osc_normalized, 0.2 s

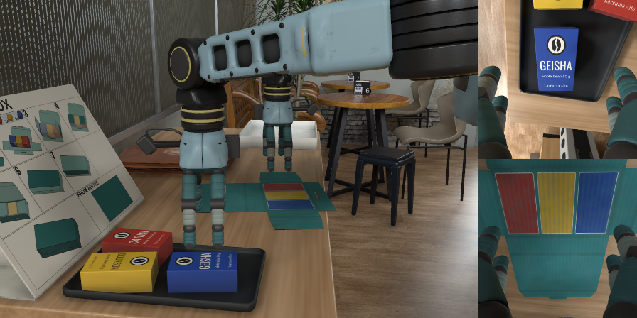R 478 -37 94, 0 0 -100, -38 93 0, 112, tips 19 -66 131, 19 66 131, -19 66 131, -19 -66 131. L 464 377 106, -1 -1 -100, 36 -93 1, 112, tips 19 66 131, 19 -66 131, -19 -66 131, -19 66 131. Base. Camera 206 927 354, 34 -90 -25, -94 -35 -1

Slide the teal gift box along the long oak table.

[0.000, 0.000, 0.000, 0.000, 0.000, 0.000, -1.00, 0.000, 0.000, 0.000, 0.000, 0.000, 0.000, 0.000, 0.000, 0.000, 0.000, 0.000, 0.000, -0.004, 0.001, -0.001, 0.000, 0.000, 0.000, -1.00, 0.000, 0.000, 0.000, 0.000, 0.000, 0.000, 0.000, 0.000, 0.000, 0.000, 0.000, 0.000, 0.000, 0.000, 0.000]
